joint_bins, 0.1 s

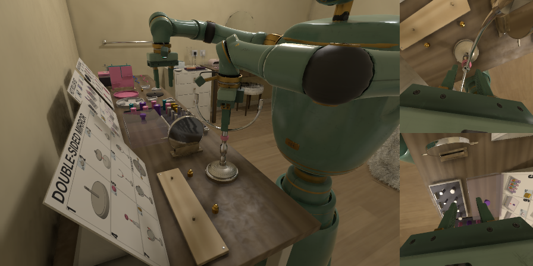R joints 123 64 -108 96 -117 114 -99, 493 -385 253, 0 0 -100, 100 5 0, 45. L joints 102 2 -89 97 128 -110 -87, 394 -68 192, 0 0 -100, -62 -78 0, 40. Torso joints 286. Camera 721 429 459, -39 -80 -45, -90 43 2

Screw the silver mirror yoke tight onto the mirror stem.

128 128 128 128 128 128 128 104 135 128 122 128 130 137 161 93 128
